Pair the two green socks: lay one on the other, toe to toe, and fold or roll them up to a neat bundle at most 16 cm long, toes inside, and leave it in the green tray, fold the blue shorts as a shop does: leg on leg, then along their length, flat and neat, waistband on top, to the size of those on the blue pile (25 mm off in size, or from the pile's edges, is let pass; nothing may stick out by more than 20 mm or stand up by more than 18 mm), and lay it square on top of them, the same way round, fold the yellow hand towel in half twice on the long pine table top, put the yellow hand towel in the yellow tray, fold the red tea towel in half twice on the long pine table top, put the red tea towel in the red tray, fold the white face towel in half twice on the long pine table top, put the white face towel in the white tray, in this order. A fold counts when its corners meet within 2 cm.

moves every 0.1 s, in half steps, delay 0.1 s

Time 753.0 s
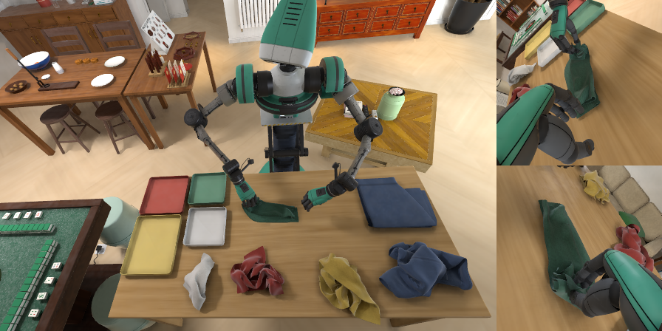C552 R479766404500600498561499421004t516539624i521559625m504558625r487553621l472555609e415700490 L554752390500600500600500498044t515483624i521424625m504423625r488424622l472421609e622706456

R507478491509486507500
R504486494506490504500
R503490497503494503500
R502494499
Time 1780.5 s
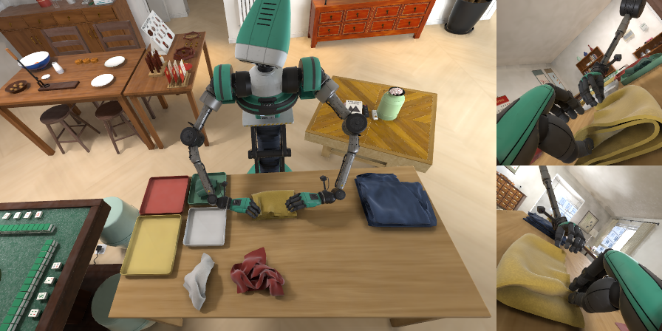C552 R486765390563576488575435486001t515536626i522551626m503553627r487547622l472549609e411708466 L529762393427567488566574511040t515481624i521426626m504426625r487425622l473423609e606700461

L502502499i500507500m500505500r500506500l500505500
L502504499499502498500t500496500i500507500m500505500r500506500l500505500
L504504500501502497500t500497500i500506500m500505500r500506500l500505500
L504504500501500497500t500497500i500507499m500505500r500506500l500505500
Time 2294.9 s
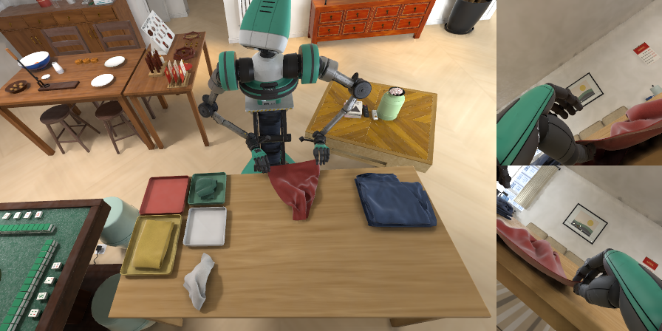C552 R502770455525567430522425437000t514553622i521565625m504565625r488563621l473565609e418730550 L570758450486540410506591540056t515489624i521418625m504417625r487417622l472415609e631701529

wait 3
L501500497
hold
L500498500
hold
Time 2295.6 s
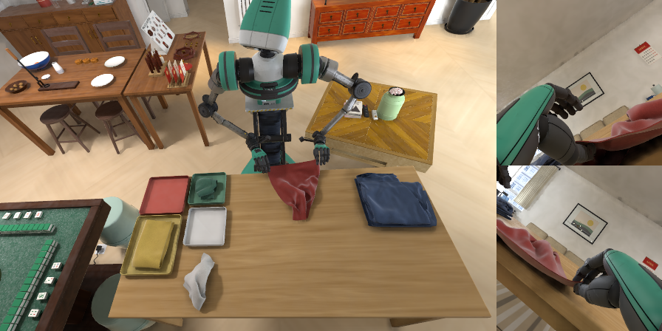C552 R502770455525567430522425437000t514553622i521565625m504565625r488563621l473565609e418730550 L570758450486540410506592540056t515489624i521418625m504417625r487417622l472415609e631701529

hold
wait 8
L502500499
hold
hold
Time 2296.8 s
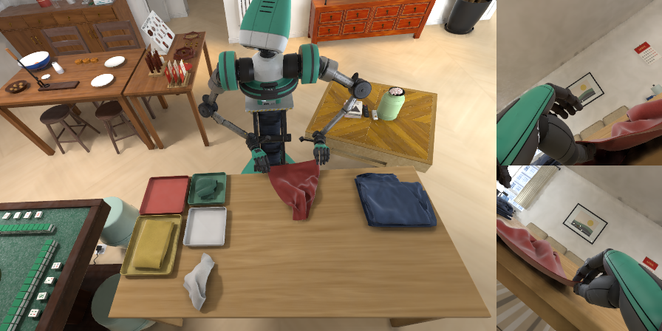C552 R502770455525567430522425437000t514553622i521565625m504565625r488563621l473565609e418730550 L570758450486540410506591540056t515489624i521418625m504417625r487417622l472415609e631701529

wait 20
L500498500
hold
hold
hold
hold
hold
hold
L503500501
hold
hold
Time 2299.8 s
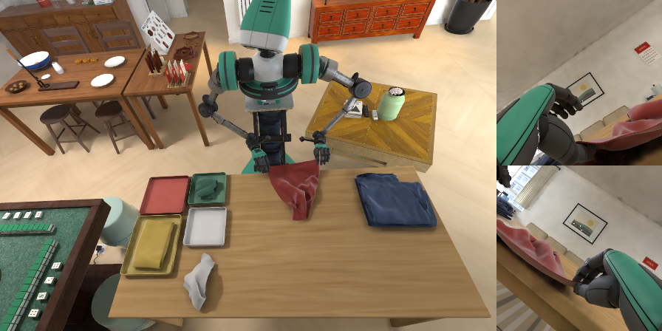C552 R502770455525567430522425437000t514553622i521565625m504565625r488563621l473565609e418730550 L570758450486540410506592540056t515489624i521418625m504417625r487417622l472415609e631701529

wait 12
L500498500
hold
hold
hold
hold
hold
L502500499
hold
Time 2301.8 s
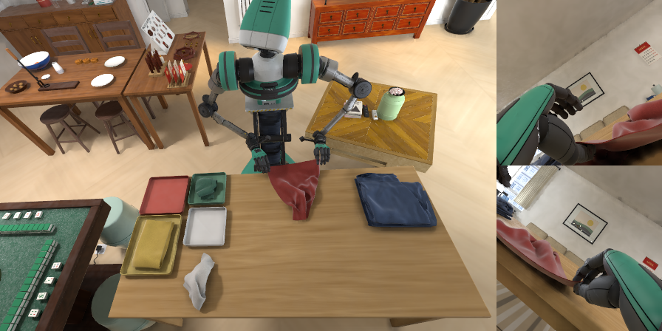C552 R502770455525567430522425437000t514553622i521565625m504565625r488563621l473565609e418730550 L570758450486540410506592540056t515489624i521418625m504417625r487417622l472415609e631701529

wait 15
L500498500
hold
L500498500499498498500
hold
L500500500500500500500
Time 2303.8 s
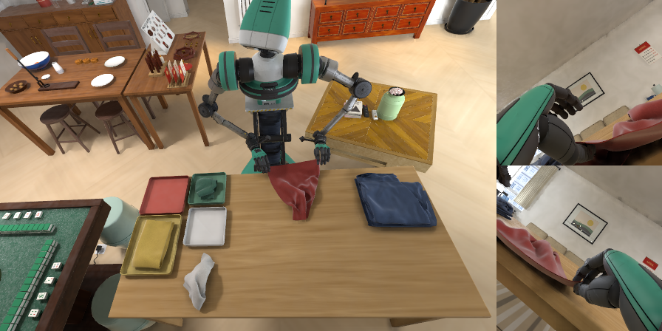C552 R502770455525567430522425437000t514553622i521565625m504565625r488563621l473565609e418730550 L571758450487540409506592540056t515489624i521418625m504417625r487417622l472415609e631700529

hold
hold
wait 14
L502498499
hold
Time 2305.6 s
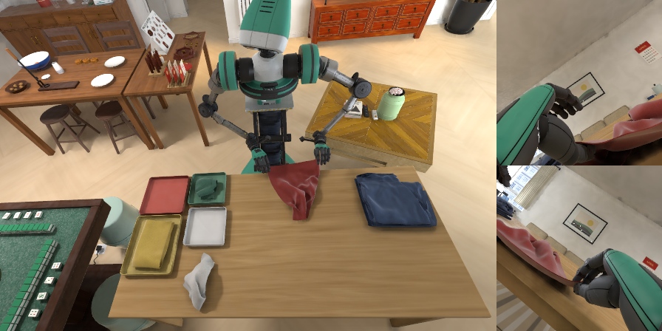C552 R502770455525567430522425437000t514553622i521565625m504565625r488563621l473565609e418730550 L571758450487540409506592540056t515489624i521418625m504417625r487417622l472415609e631701529

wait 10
L500500500
hold
hold
hold
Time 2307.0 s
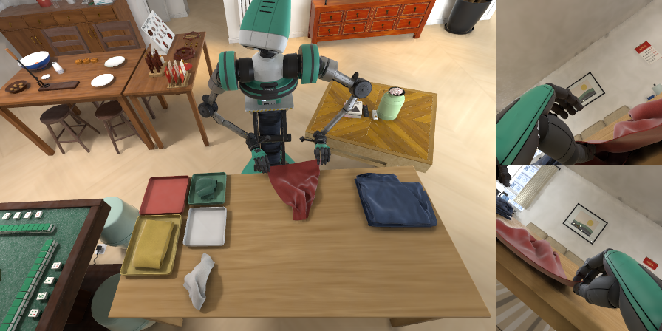C552 R502770455525567430522425437000t514553622i521565625m504565625r488563621l473565609e418730550 L571758450487540409506592540056t515489624i521418625m504417625r487417622l472415609e631700529

hold
hold
hold
hold
hold
L502498499
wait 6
L501500502500498500500
hold
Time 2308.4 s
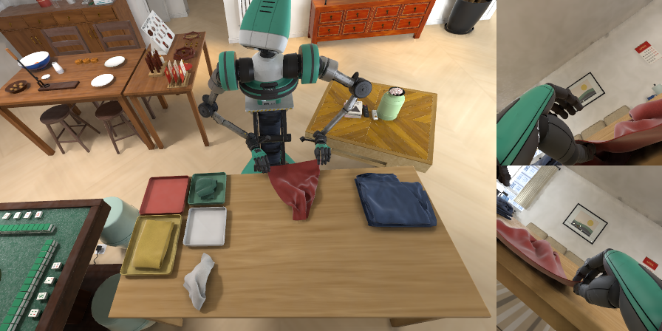C552 R502770455525567430522425437000t514553622i521565625m504565625r488563621l473565609e418730550 L571757450487540409506592540056t515489624i521418625m504417625r487417622l472415609e632700529

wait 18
L502498499
hold
hold
hold
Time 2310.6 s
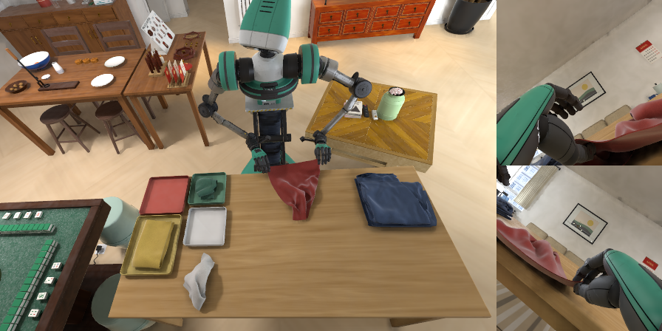C552 R502770455525567430522425437000t514553622i521565625m504565625r488563621l473565609e418730550 L572757450487540409506592540056t515489624i521418625m504417625r487417622l472415609e632700529

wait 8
L499500498
hold
hold
hold
L501498502
hold
hold
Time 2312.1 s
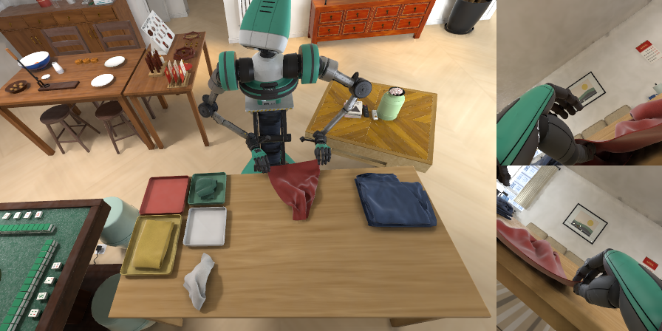C552 R502770455525567430522425437000t514553622i521565625m504565625r488563621l473565609e418730550 L572757450487540409505592540056t515489624i521418625m504417625r487417622l472415609e632700529

L500500500
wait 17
L502498499
hold
hold
hold
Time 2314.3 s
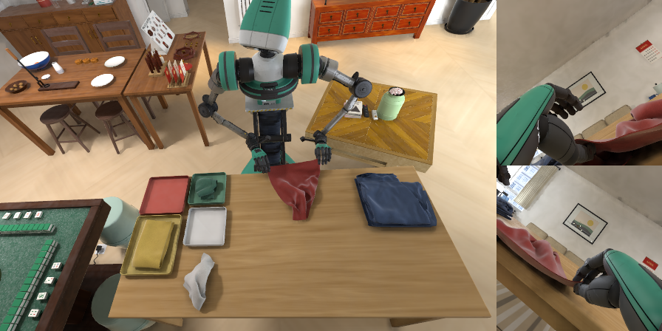C552 R502770455525567430522425437000t514553622i521565625m504565625r488563621l473565609e418730550 L572757450487540409506592540056t515489624i521418625m504417625r487417622l472415609e632700530

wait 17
L503500501
Le502496493
hold
L499498498500498500500
hold
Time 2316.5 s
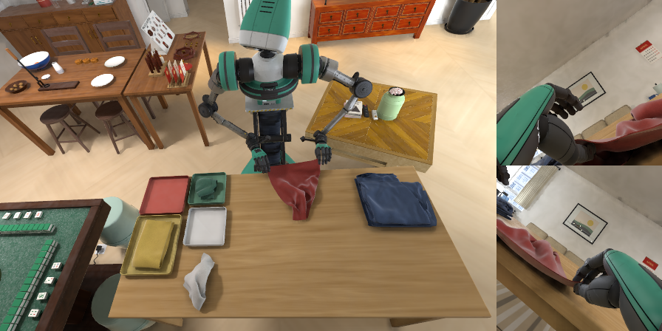C552 R502770455525567430522425437000t514553622i521565625m504565625r488563621l473565609e418730550 L572757450487540409506592540056t515489624i521418625m504417625r487417622l472415609e632699529

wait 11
L500498500
hold
hold
hold
hold
hold
L502500499
hold
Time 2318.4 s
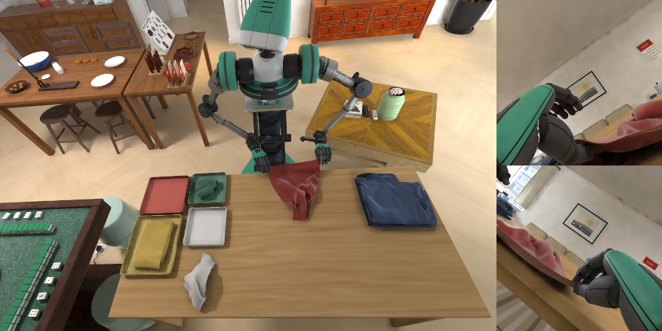C552 R502770455525567430522425437000t514553622i521565625m504565625r488563621l473565609e418730550 L572757450488540409505592540056t515489624i521418625m504417625r487417622l472415609e632699529

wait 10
L501498502
hold
hold
hold
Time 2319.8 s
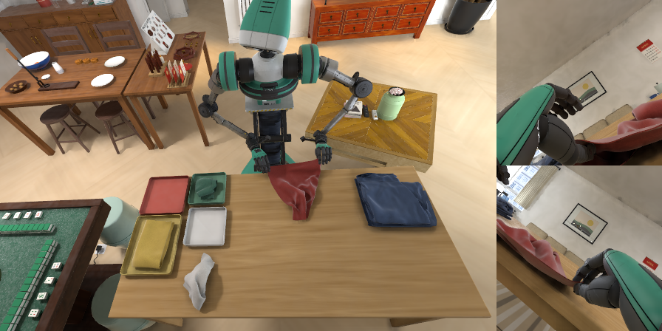C552 R502770455525567430522425437000t514553622i521565625m504565625r488563621l473565609e418730550 L572757450488540409505592540056t515489624i521418625m504417625r487417622l472415609e632699529

hold
hold
hold
hold
hold
hold
hold
hold
hold
hold
hold
hold
hold
hold
L502500499
hold
hold
hold
hold
hold
L500498500
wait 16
L502500499
hold
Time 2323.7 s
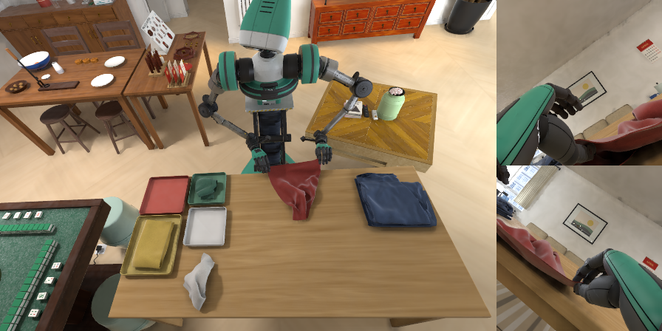C552 R502770455525567430522425437000t514553622i521565625m504565625r488563621l473565609e418730550 L573757450488540409505592540056t515489624i521418625m504417625r487417622l472415609e632699529

hold
L500498500
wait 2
L500500500500498500500
hold
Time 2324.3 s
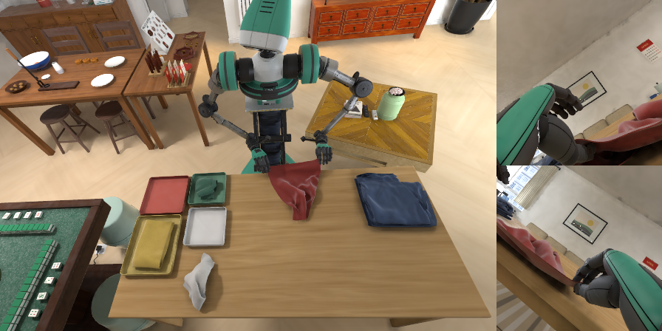C552 R502770455525567430522425437000t514553622i521565625m504565625r488563621l473565609e418730550 L573757450488540409505591540056t515489624i521418625m504417625r487417622l472415609e632699529

hold
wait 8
L502498499
hold
hold
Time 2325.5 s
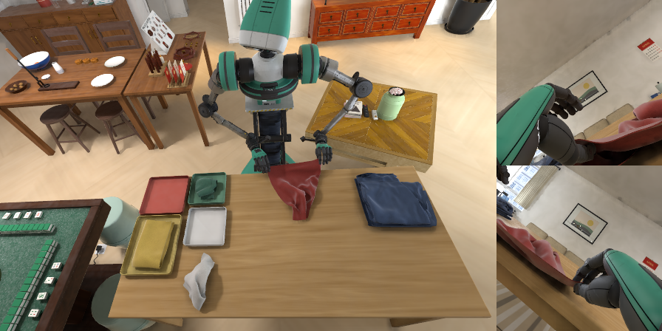C552 R502770455525567430522425437000t514553622i521565625m504565625r488563621l473565609e418730550 L573757450489540409505591540056t515489624i521418625m504417625r487417622l472415609e632699529

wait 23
L503498501
hold
L500500500
hold
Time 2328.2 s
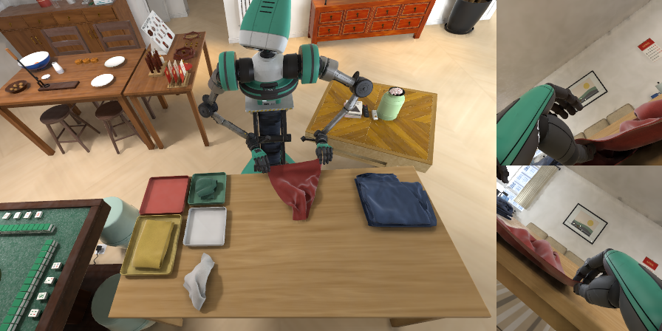C552 R502770455525567430522425437000t514553622i521565625m504565625r488563621l473565609e418730550 L574756450489540409505591540056t515489624i521418625m504417625r487417622l472415609e632699529

hold
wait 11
L502498499
hold
hold
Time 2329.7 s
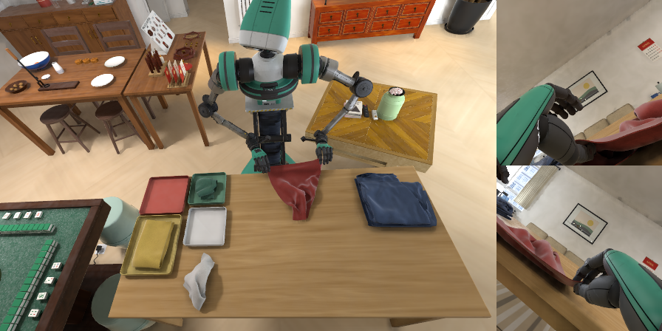C552 R502770455525567430522425437000t514553622i521565625m504565625r488563621l473565609e418730550 L574756449489540409505591540056t515489624i521418625m504417625r487417622l472415609e632699529

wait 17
L503500501t500494500i500506500m500505500r500506500l500506500
L504500500t500488500i500511500m500511500r500511500l500512500
L507502502t500488500i500512500m500512500r500512500l500513500
L509504501t500489500i500510500m500511500r500507500l500505500
L511506502t500494499i500503500m500501500r500505500l501503500
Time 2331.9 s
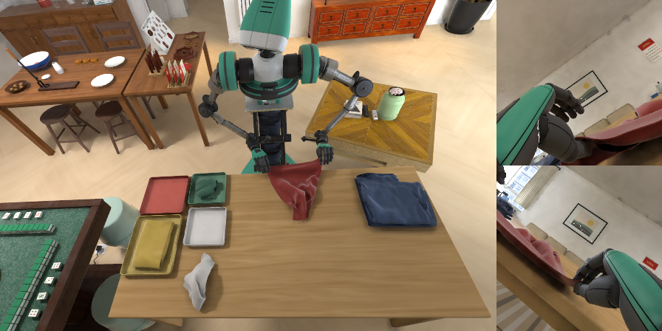C552 R502770455525567430522425437000t514553622i521565625m504565625r488563621l473565609e418730550 L574757449489540409505592540038t516480624i521427625m504427625r487427622l472426609e632698529

L513506501t499501500i500501500m500501500r500502500l501502500
L514508503t499501500r500503500l500503500
L513508501t500490498i500506499m500504499r500505500l500506500
L511506502t500499500i500502500m500501500r500501500l500501500
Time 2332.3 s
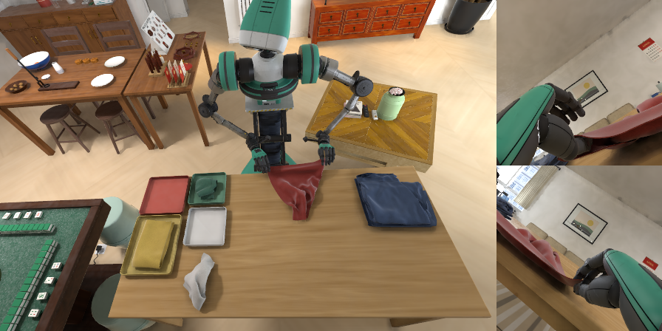C552 R502770455525567430522425437000t514553622i521565625m504565625r488563621l473565609e418730550 L577758450489540409505592540031t515476624i521431625m504430625r488431622l473429609e633698529

L509504501t500495499i500503500m500501500r500503500l500503500
L507502502t501488497i500506499m501504500r500503500l500503500
Lt500499500i500501500m501500500r500501500l500501500
L502500499t499505501i500497500m500500501r500497500l500497500
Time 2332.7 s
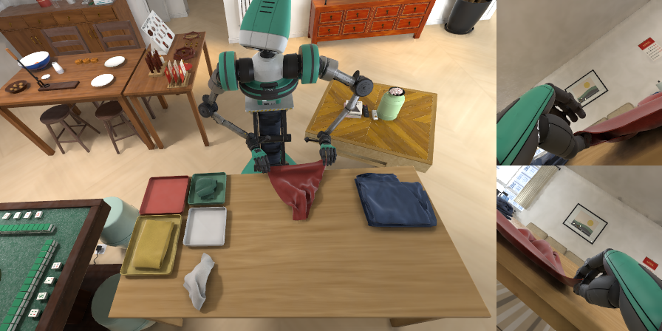C552 R502770455525567430522425437000t514553622i521565625m504565625r488563621l473565609e418730550 L579759450489540409505591540021t516469623i521435625m504432625r488435622l472433609e633698530

Li500495501
hold
hold
Lt500501501
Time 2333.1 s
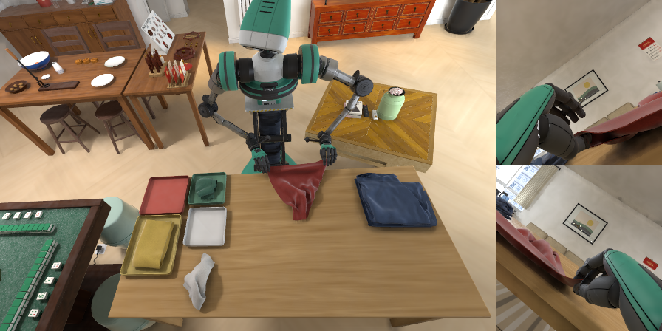C552 R502770455525567430522425437000t514553622i521565625m504565625r488563621l473565609e418730550 L580759450489540409505591540027t515474624i521433625m504432626r487432622l472430609e633698530

Lt500497501i500503500m500504500r500504500l500504500
Lt500495500i500505500m500505499r500505500l500505500
L502500499t500495499i500502500m500502499r500507500l500506500
L506502500t501486496i500507498m500504498r500506500l500506500
L508502499t500496499i500502499m500501500r500503500l500503500
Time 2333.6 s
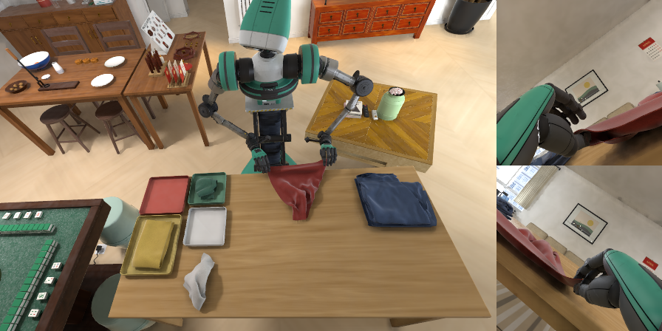C552 R502770455525567430522425437000t514553622i521565625m504565625r488563621l473565609e418730550 L580759450489540409505591540019t515470624i521436625m504436625r487438622l472436609e633698530

L510504498t500490497i500506498m500503499r500503500l500503500
L510504498t501487495i500507498m500504499
L510504498t501486495
L510504498t499510503i500495502m500499501r500496500l500496500
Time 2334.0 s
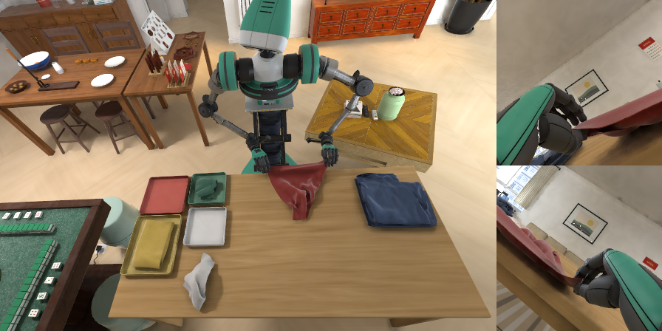C552 R502770455525567430522425437000t514553622i521565625m504565625r488563621l473565609e418730550 L582760450489540409505592540000t517457620i521443623m504440624r487441622l472439609e633698530

Lt498515505i500494503m500497502
L504502500t498517505i500493503
Lt499507502i500498501
Lt500500499
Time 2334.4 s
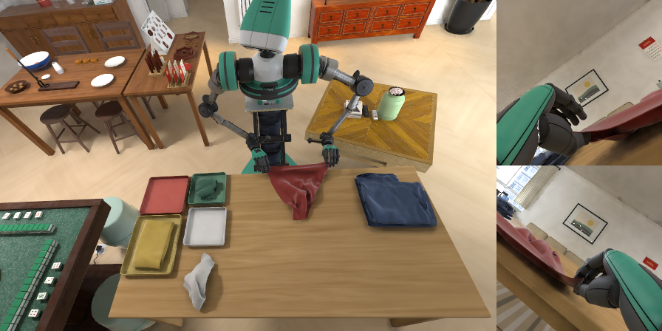C552 R502770455525567430522425437000t515553622i521565625m504565625r488563621l473565609e418730550 L583761450489540409505592540019t515471625i521436626m504438625r487437622l472435609e633698530

Lt500497499i500501499
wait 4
Lt500498500i500502500m500502500r500503500l501503500
Lt500495500i500505500m500505500r500506500l501506500
Lm500505500
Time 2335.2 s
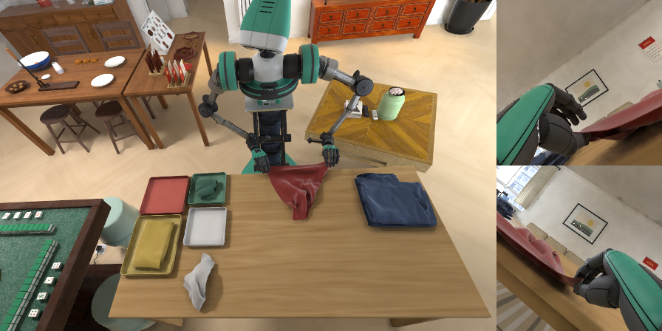C552 R502770455525567430522425437000t515553622i521565625m504565625r488563621l473565609e418730550 L583761450489540409505591540016t515469624i521438625m504438625r487438622l472436609e633698530

Lt500495500i500505500m500505500r500506500l500505500
Lt500496500i500505500m500505500r500506500l500505500
Lt500496500i500505500m500505500r500506500l500505500
Lt499496500i500506500m500506500r500506499l500505500
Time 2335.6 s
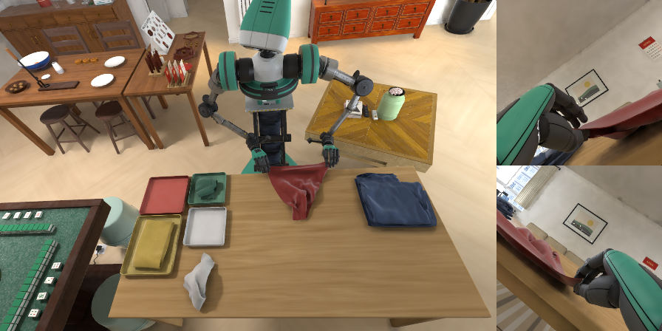C552 R502770455525567430522425437000t515553622i521565625m504565625r488563621l473565609e418730550 L583761450489540409505591540004t516463624i521444626m504444626r487445622l473442609e633698530

Lt499495500i500506500m500506500r500506499l500505500
Lt499495500i500506499m500506500l500505500
L501502502t500493499i500506498
Lt500493498m500502498
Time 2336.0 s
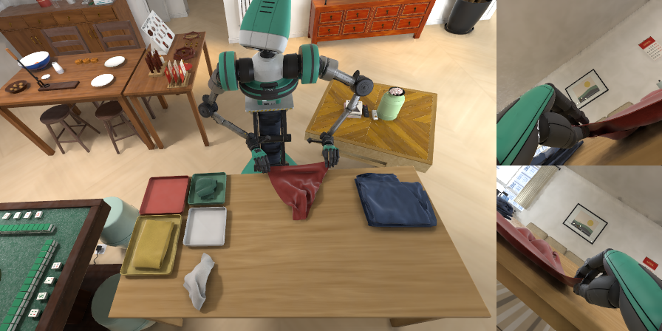C552 R502770455525567430522425437000t515553622i521565625m504565625r488563621l473565609e418730550 L583761450489540409505591540000t515462626i521448626m504450626r487452621l472449610e633698530

L499504503t501486495i499509497m501504497
L499504503t502480492i498512495m501506496
L501506502t502478492i498514495m501507497
L501504502
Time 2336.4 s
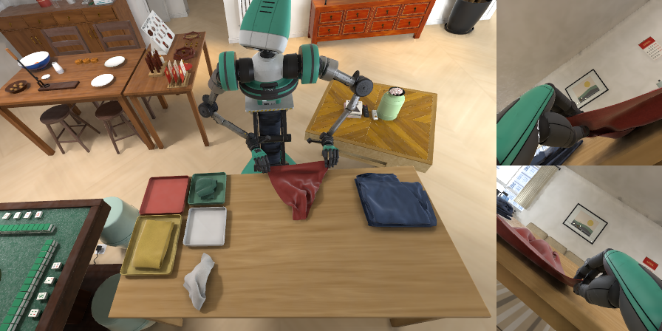C552 R502770455525567430522425437000t515553622i521565625m504565625r488563621l473565609e418730550 L583762450489540409505592540000t515461625i522448626m504451626r487453621l472451609e633698530

L501502502
L501502502t502479492
hold
hold
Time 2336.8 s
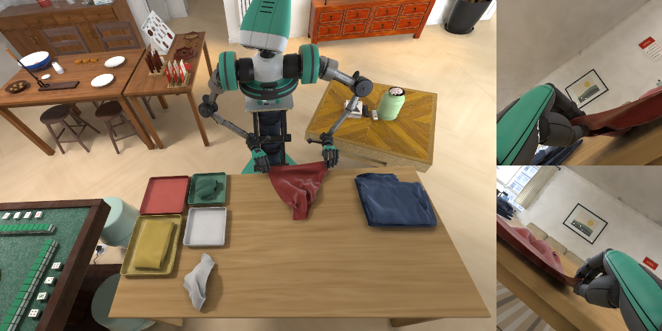C552 R502770455525567430522425437000t515553622i521565625m504565625r488563621l473565609e418730550 L583763450489540409505592540000t515460625i523449626m504451626r487453621l472451609e632699530

hold
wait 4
R497494497502502499500 L497492497502500499500
R495484493 L493486494504500500500
R491470488503504501500 L489474489510500498500
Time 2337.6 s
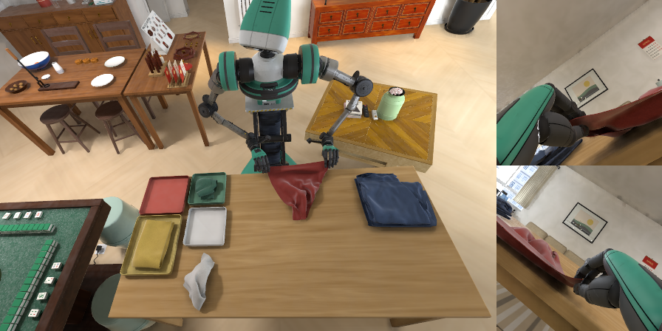C552 R502770454524567430522426437000t515553622i521565625m504565625r488563621l473565609e418730550 L583762450489541410505591541000t515460625i523449626m504451626r487453621l472451609e633698530

R486460484503506501500 L484462485514502497500
R482446479503508501500 L479450478518504497500
R478436476503508501500 L475442473520504497500
R476430475503508501500 L472436472518504497500
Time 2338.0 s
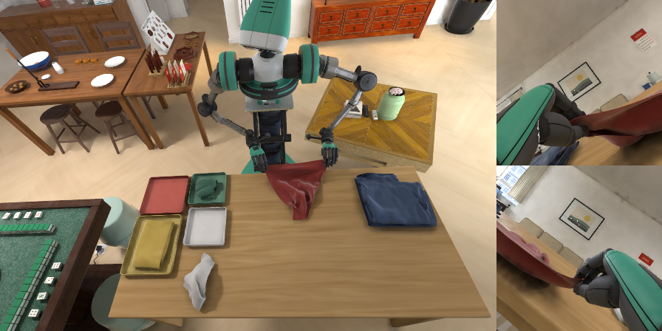C552 R498760451521569430519427434000t515553622i521565625m504565625r488563621l473565609e417730551 L579754446488551415507586551000t515460625i523449626m504451626r487453621l472451609e636691531

R476430475504508500500 L473434474516502498500
R476430475505508502500 L474434476516502498500
R475430473503508503500 L472434476515502499500
R475432473503506501500 L471436474513500500500
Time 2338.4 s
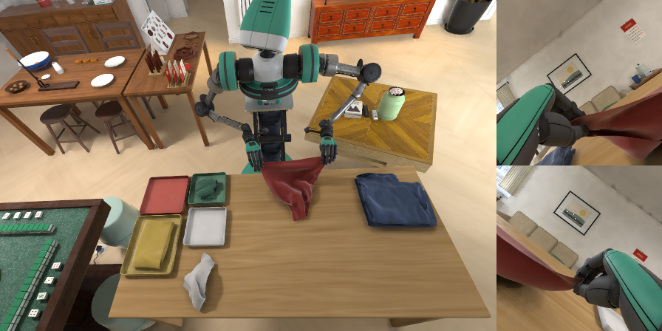C552 R493745445516571432516430431000t515553622i521565625m504565625r488563621l473565609e413727547 L573740441488562422509578561000t515460625i523449626m504451626r487453621l472451609e638682532

R472432472504506499500e478482463 L471436473510500498500
R472432472504506500500e478480459 L471434473510500498500
R472430470503508501500e483482459 L471434473510500498500
R472430472503506501500 L471434474508500499500
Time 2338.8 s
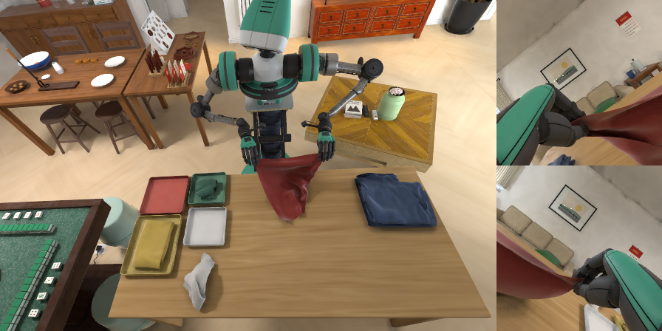C552 R487731439513573433513432428000t515553622i521565625m504565625r488563621l473565609e409724540 L567727435489568428510573568000t515460625i523449626m504451626r487453621l472451609e639678532

R473430474503506501500 L471434474508500499500
R476430475503506501500 L474434476508500499500
R476430477504504500500 L475432477508500499500
R477430479504502500500 L477432479508500499500
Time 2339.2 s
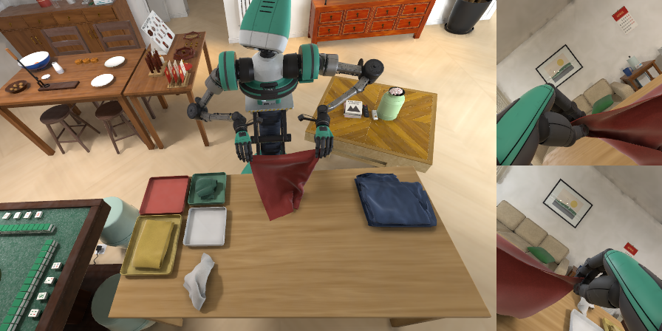C552 R481716434509575434510433426000t515553622i521565625m504565625r488563621l473565609e406720532 L561713430490573432511569572000t515460625i523449626m504451626r487453621l472451609e638678528

R480430480503502501500e490474455 L480430480506500500500
R483428483503502501500e493474452 L483428483506500500500
R486426486504502500500e499476451 L484428487506500498500e494488472
R489426489504500500500 L487428488506500498500
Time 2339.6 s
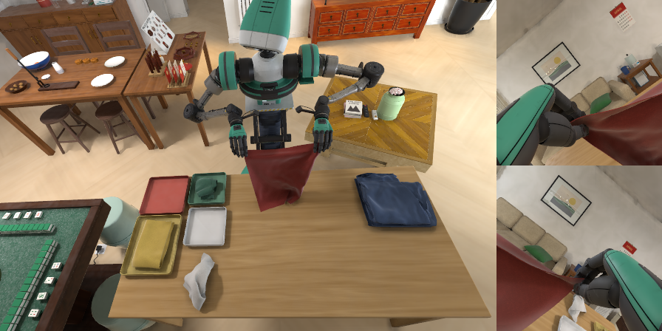C552 R477701430508577436510436424000t515553622i521565625m504565625r488563621l473565609e404715522 L557698426490576436511565575000t515460625i523449626m504450626r487453621l472451609e637678523

R489424489504500500500 L489426489506500500500
R489424489504500500500 L490426491506500500500
R491422488504500500500 L492424490506500500500
R492422490504500500500 L490426491
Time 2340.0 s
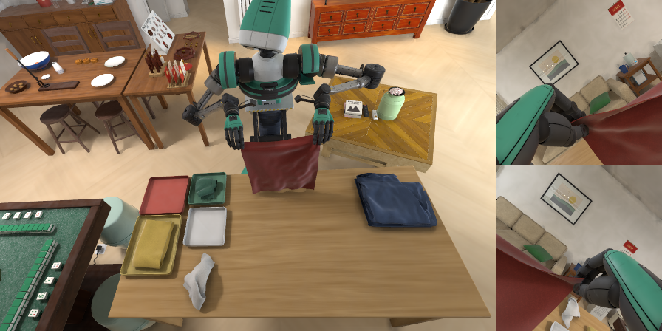C552 R475686428508579439510438422000t515553622i521565625m504565625r488563621l473565609e405710512 L554683424491579440512561578000t515460625i523449626m504450626r487453621l472451609e635675516

R491424493506500500500 L491426493504500499500
R492432495504500500500 L494432496504500499500
R495444498504500500500 L497442497
R497460499 L499460498502500499500
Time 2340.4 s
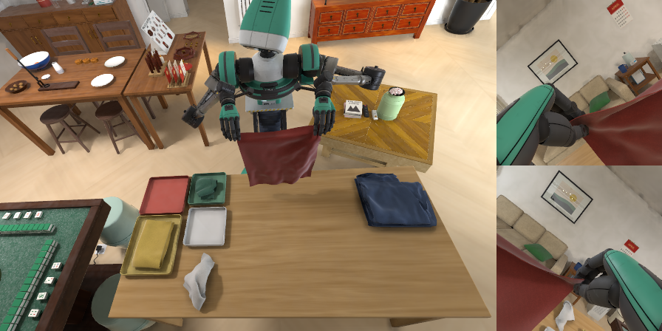C552 R473671426508581442510442420000t514553622i521565625m504565625r488563621l473565609e408704500 L553668423491581442512558580000t515460625i523449626m504450626r487453621l472451609e632673509

R499474498 L500476500
R500488500 L500490500
L500496500
hold
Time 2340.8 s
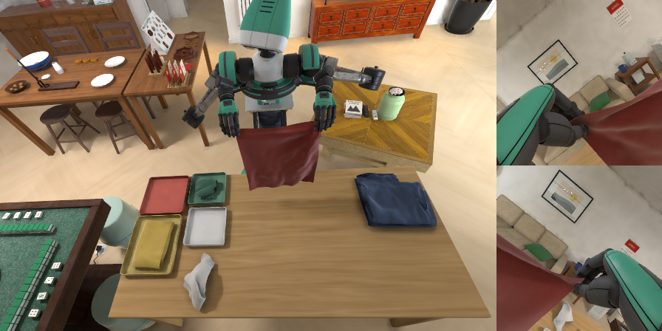C552 R473666426508582443510442419000t514553622i521565625m504565625r488563621l473565609e410700496 L553664423492582443513558581000t515460625i523449626m504450626r487453621l472451609e631672506

hold
hold
hold
hold
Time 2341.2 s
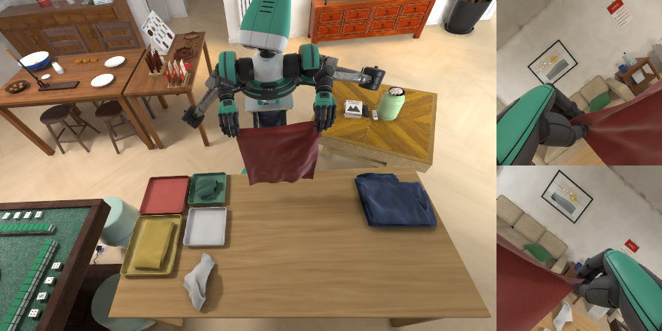C552 R473666426508582443510442419000t514553622i521565625m504565625r488563621l473565609e410701496 L553664423492582443513558581000t515460625i523449626m504450626r487453621l472451609e631672506

hold
hold
hold
hold
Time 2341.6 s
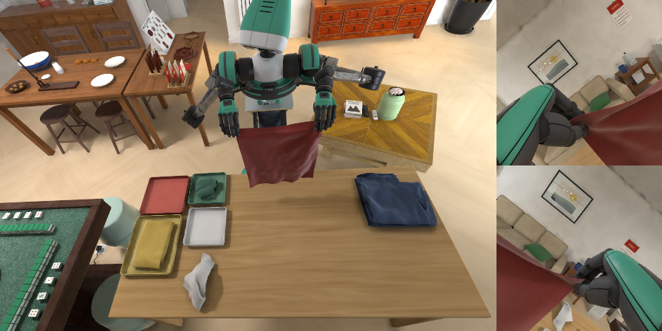C552 R473666426508582443510442419000t514553622i521565625m504565625r488563621l473565609e410701496 L553664423491582443513558581000t515460625i523449626m504450626r487453621l472451609e631672506

hold
hold
hold
hold
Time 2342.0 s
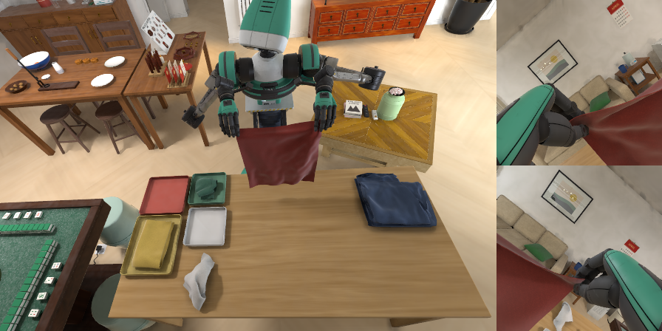C552 R473666426508582443510442419000t514553622i521565625m504565625r488563621l473565609e410701496 L553664423492582443513558581000t515460625i523449626m504450626r487453621l472451609e631672506

hold
hold
hold
hold
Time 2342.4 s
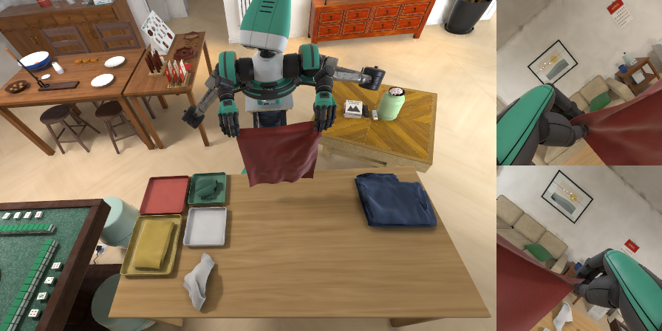C552 R473666426508582443510442419000t514553622i521565625m504565625r488563621l473565609e410701496 L553664423492582443513558581000t515460625i523449626m504450626r487453621l472451609e631672506

hold
hold
hold
hold
